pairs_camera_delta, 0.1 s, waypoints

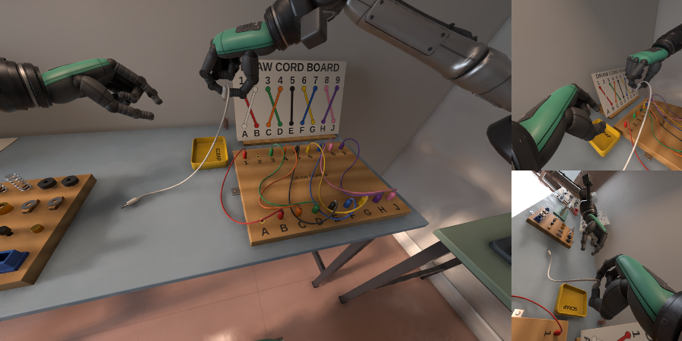R -64 -155 349, -33 53 78, -94 -27 -21, 2, tips 18 34 106, 20 57 109, 6 44 63, -10 43 56, -22 42 51. L -210 -128 341, 68 37 63, -20 92 -33, 12, tips 15 -28 124, 15 -66 126, 7 -43 74, -10 -40 66, -22 -39 59. Base. Camera 1166, 6 -73 -68

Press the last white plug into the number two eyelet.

R: position x=+18 y=+0 z=+7 rotation rx=-6.3 ry=+1.7 rz=-3.5 grip=-1 thumb thumb_x=+1 thumb_y=+8 thumb_z=-4 index index_x=+1 index_y=-9 index_z=-5 middle middle_x=+0 middle_y=+0 middle_z=+0 ring ring_x=+0 ring_y=+0 ring_z=+0 little little_x=+1 little_y=-1 little_z=+1 | L: position x=-12 y=+17 z=+1 rotation rx=-3.4 ry=-6.9 rz=-1.4 grip=+1 thumb thumb_x=+0 thumb_y=+0 thumb_z=+0 index index_x=+0 index_y=+0 index_z=+0 middle middle_x=+0 middle_y=+0 middle_z=+0 ring ring_x=+0 ring_y=+0 ring_z=+0 little little_x=+0 little_y=+0 little_z=+0 | base forward=+0 left=+0 turn_left=+0.0
